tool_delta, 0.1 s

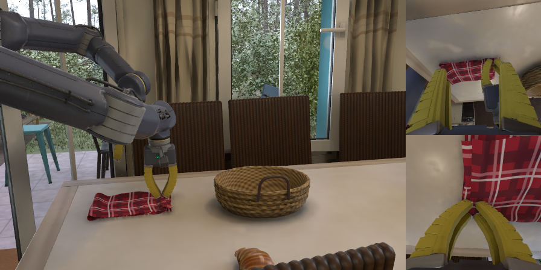R -134 448 1142, 0 100 0, -99 0 -12, 4. L -212 353 1204, 5 93 -36, 99 1 15, 100. Camera 1225, 0 22 97, 100 2 0

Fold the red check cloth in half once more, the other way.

R502500487500500500497 L500500500500500500499
